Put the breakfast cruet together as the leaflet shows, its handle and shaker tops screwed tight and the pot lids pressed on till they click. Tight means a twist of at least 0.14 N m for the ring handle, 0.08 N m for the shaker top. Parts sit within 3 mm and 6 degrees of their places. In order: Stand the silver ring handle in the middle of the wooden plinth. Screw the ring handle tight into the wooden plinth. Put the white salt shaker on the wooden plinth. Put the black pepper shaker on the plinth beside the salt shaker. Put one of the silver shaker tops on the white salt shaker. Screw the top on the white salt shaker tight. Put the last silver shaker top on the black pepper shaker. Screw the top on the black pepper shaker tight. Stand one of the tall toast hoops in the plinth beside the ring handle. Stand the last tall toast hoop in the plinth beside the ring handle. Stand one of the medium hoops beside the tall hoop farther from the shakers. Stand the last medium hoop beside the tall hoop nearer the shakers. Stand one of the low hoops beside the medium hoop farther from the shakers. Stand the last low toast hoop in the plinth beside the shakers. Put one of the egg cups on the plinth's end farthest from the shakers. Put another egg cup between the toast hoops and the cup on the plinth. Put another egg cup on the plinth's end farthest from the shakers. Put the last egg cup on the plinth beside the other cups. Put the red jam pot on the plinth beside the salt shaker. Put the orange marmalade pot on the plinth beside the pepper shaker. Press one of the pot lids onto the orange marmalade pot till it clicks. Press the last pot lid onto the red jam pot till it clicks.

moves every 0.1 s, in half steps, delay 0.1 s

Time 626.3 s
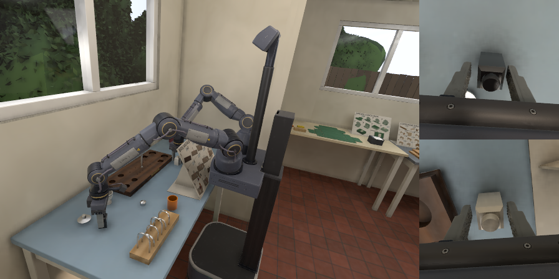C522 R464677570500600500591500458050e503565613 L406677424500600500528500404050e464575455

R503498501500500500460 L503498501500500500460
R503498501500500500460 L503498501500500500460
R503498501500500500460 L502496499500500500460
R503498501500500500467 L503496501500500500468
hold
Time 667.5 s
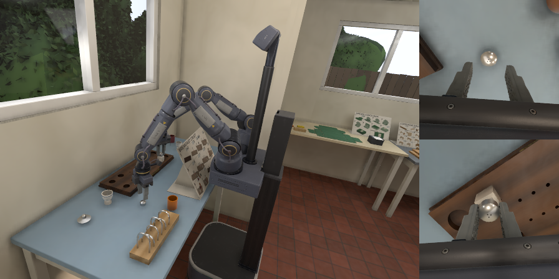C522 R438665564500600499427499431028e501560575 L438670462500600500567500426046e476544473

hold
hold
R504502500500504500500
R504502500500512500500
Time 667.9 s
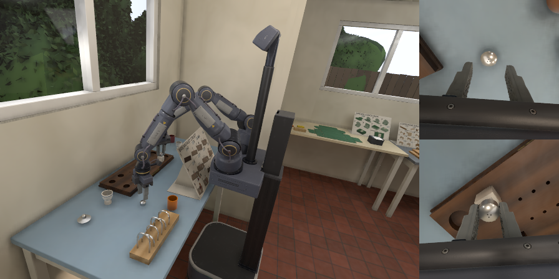C522 R438665564500600499426499433028e501560575 L438670462500600500567500426046e476544473

R504502500499522498500
R504502500499530498500
R504504500500534500500
R504502500502534499500
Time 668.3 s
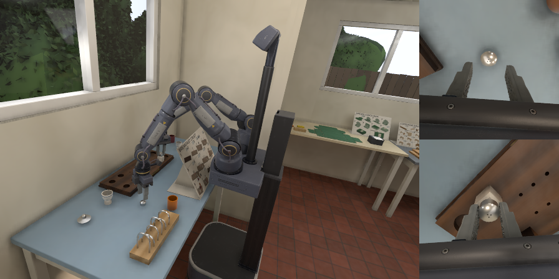C522 R438665564500600499415499448028e501560573 L438670462500600500567500426046e476544473

R504502500500534500500
R504504500500534500500
R504504500500536500500
R504502500500536500500
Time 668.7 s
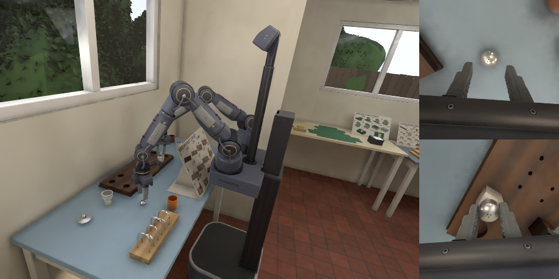C522 R438665564499600500404499472028e501560571 L438670462500600500567500426046e476544473

R504502500500534500500
R504502500499534498500
R504502500499536498500
R504502500500536500500
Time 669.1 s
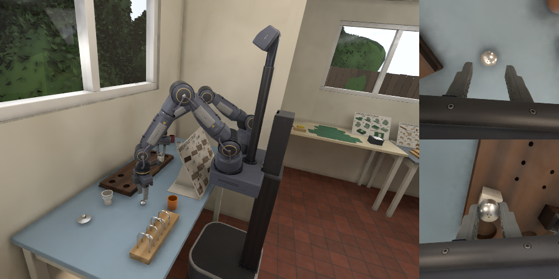C522 R438665564500600499400500498028e502560569 L438670462500600500567500426046e476544473

R504502500500534500500
R504502500500534500500
R504504500500536500500
R504502500500536500500
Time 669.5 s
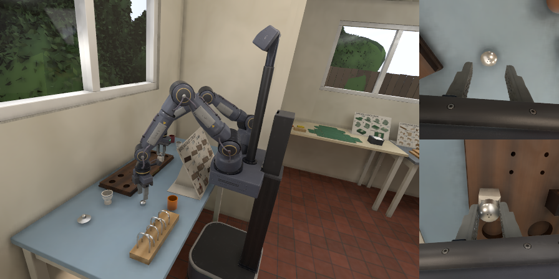C522 R438665564499600500403499524028e502560566 L438670462500600500567500426046e476544473

R504502500499534498500
R504504500499536498500
R504502500500534500500
R504502500500536500500
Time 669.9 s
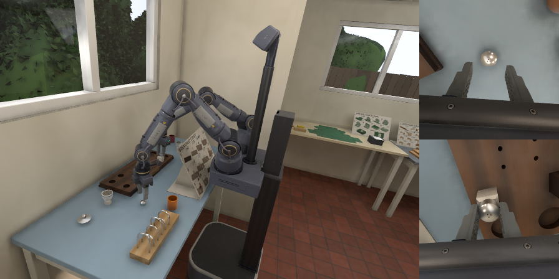C522 R438665564499600500413500549028e502561564 L438670462500600500567500426046e476544473

R503502501500536500500
R503502501500536500500
R503502501500534500500
R503502501500534500500
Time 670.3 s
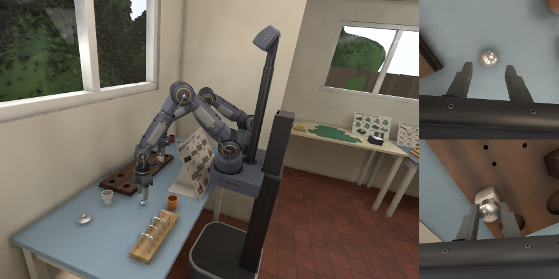C522 R438665564499600500429500570028e503562561 L438670462500600500567500426046e476544473

R503502501500534500500
R503502501500536500500
R503504501500536500500
R503502501500536500500
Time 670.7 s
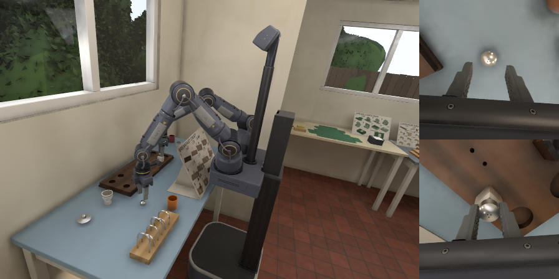C522 R438665564499600500450500586028e503562559 L438670462500600500567500426046e476544473

R503502501500534500500
R503502501500534500500
R503502501500536500500
R503502501500536500500
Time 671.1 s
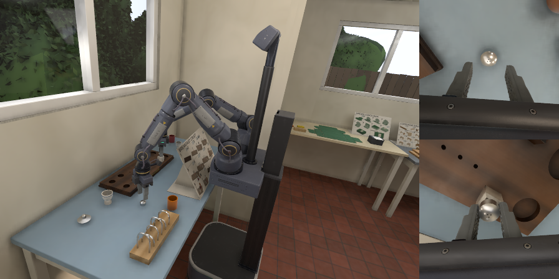C522 R438665564500600500474500597028e503563557 L438670462500600500567500426046e476544473

R503502501500532500500
R503502501500524500500
R503502501500514500500
hold
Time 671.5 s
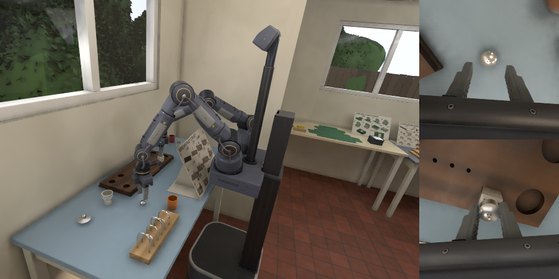C522 R438665564500600500495500600028e504564555 L438670462500600500567500426046e476544473

hold
R503498501 L503492501
hold
hold
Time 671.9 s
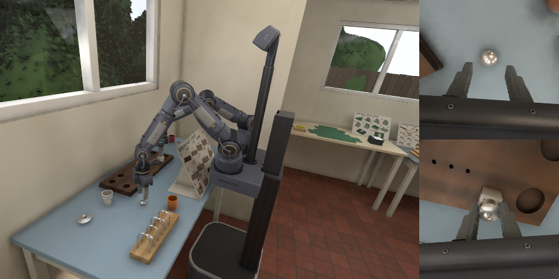C522 R438665564500600500496500600028e504564555 L437670462500600500567500426046e476543473

L503500501
R503498501500500500515
R503498501500500500511
hold
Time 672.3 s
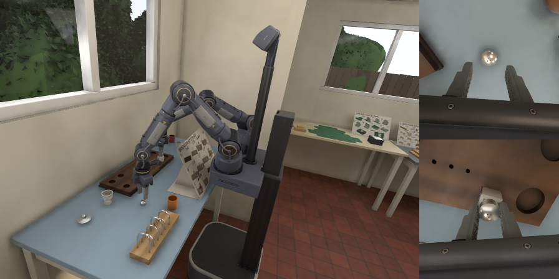C522 R438665564500600500496500600028e504564555 L437670462500600500567500426046e476543473

hold
R503498501500498500500
R503498501500480500500
R503500501498456501500
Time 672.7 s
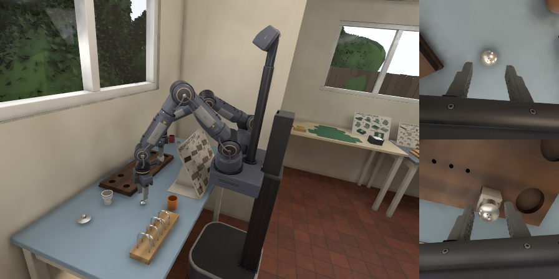C522 R438665564500600501493499600043e504564555 L437670462500600500567500426046e476543473

R503500503498430501506
R503500501500406500500
R502500499501396502500
R502498499500392500500
